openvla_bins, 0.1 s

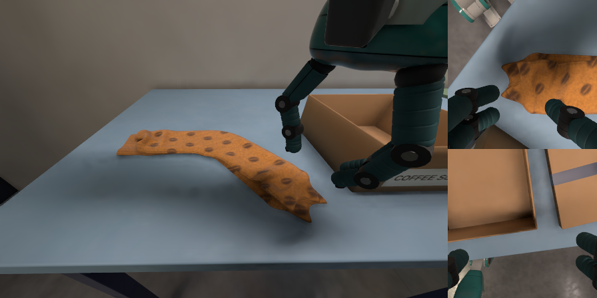R 368 -97 122, 0 80 60, 100 5 -7, 100, tips 0 -59 146, 12 57 147, -12 58 147. L 107 6 167, -1 79 61, -62 -48 62, 41, tips 0 30 145, 12 -29 146, -12 -29 147. Base. Head 9 37. Camera 189, 0 -80 -61

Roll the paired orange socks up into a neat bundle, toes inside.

128 128 128 128 128 128 202 128 128 128 128 128 128 128 128 128 128 135 134 130 127 130 84 128 128 128 128 128 128 128 128 128 128 128 128 128 128
